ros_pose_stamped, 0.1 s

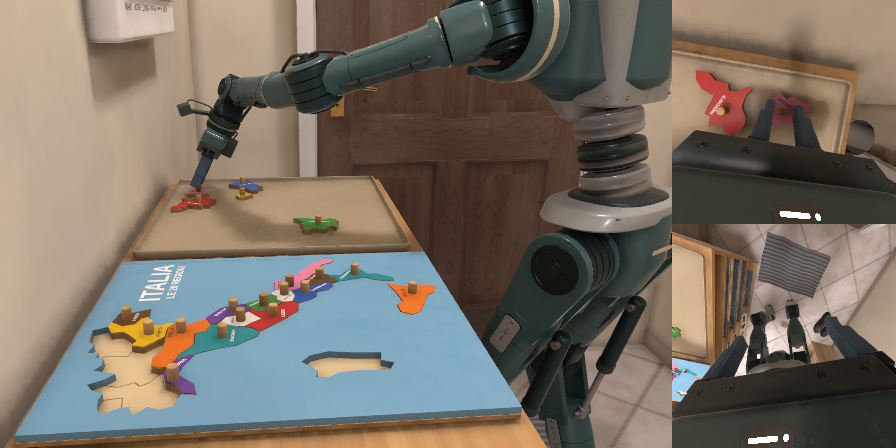R 332 -120 331, 0 0 -100, 0 -100 0, 110. L 618 498 40, 25 36 -90, 82 -57 0, 27. Base. Camera -607 1014 375, 77 -55 -32, -59 -81 0
right_pose: {position: {x: 0.3316, y: -0.1201, z: 0.3311}, orientation: {x: -1.000, y: 0.000, z: 0.000, w: 0.000}}
right_gripper: {position: 0.1100}
left_pose: {position: {x: 0.6183, y: 0.4978, z: 0.0405}, orientation: {x: -0.864, y: -0.450, z: -0.201, w: 0.107}}
left_gripper: {position: 0.0269}
base: {forward: 0.0000, left: 0.0000, turn_left: 0.000}

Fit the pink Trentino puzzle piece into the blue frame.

right_pose: {position: {x: 0.3314, y: -0.1199, z: 0.3313}, orientation: {x: -1.000, y: 0.000, z: 0.000, w: 0.000}}
left_pose: {position: {x: 0.6183, y: 0.4978, z: 0.0366}, orientation: {x: -0.864, y: -0.450, z: -0.201, w: 0.106}}
base: {forward: -0.0001, left: 0.0000, turn_left: 0.000}
